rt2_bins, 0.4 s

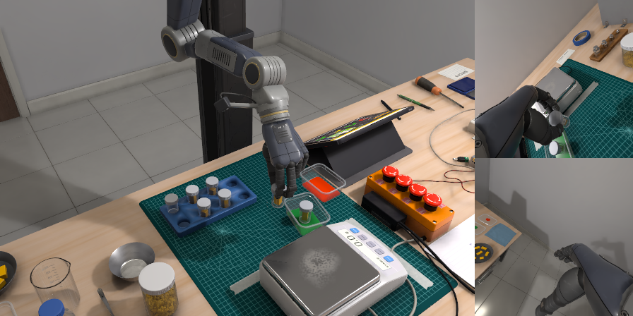R 553 2 1233, 0 0 -100, 100 0 0, 96, tips 15 -12 123, 21 106 124, 4 106 125, -13 107 122, -28 104 102. L 73 517 902, 1 3 -100, -24 -97 -3, 25, tips 15 -27 124, 24 -67 125, 6 -68 125, -10 -41 57, -21 -41 52. Camera 526 1062 1516, -43 -67 -61, -83 55 -1

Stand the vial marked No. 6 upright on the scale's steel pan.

0 128 129 128 128 128 128 0 128 128 128 128 128 128 128 128 128 128 128 128 128 128 128 138 197 137 128 128 128 230 128 126 127 128 130 127 129 130 128 128 128 128 128 128 128
